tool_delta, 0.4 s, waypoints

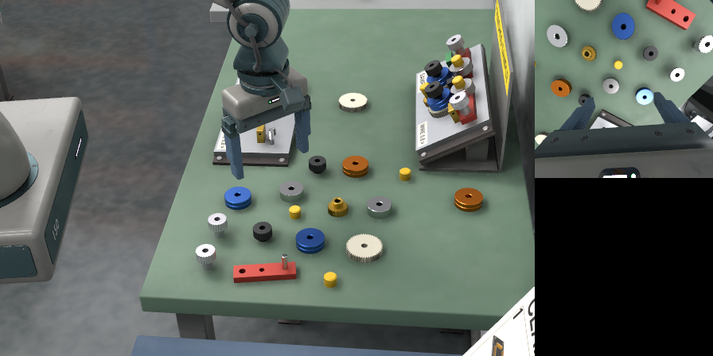R -44 708 997, 0 100 1, -86 1 -51, 97. Base. Camera 790, -4 60 80, 100 7 0

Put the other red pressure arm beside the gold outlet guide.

R631590521500501559501 B500500500
